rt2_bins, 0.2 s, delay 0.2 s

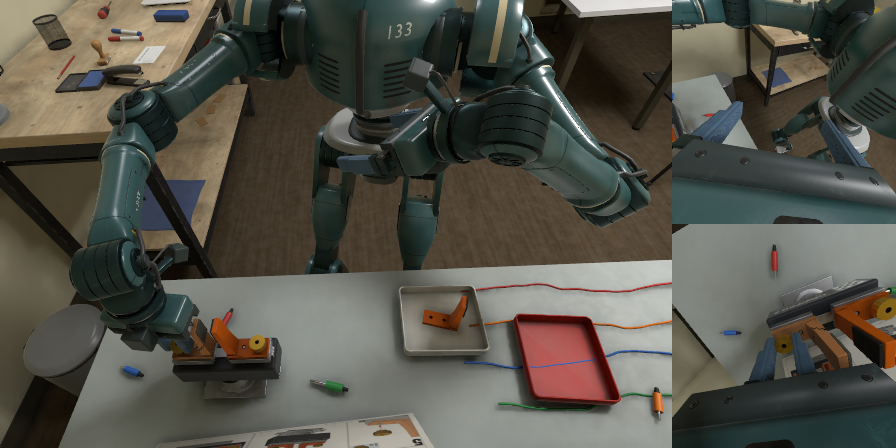R 614 -192 938, 0 0 -100, -14 99 0, 23. L 337 63 1155, -40 -77 -49, -89 45 3, 110. Base. Camera 780 153 1502, -61 -22 -76, -27 96 -7

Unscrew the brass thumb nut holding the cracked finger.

0 128 128 128 128 128 128 167 128 128 128 128 128 128 0 128 128 128
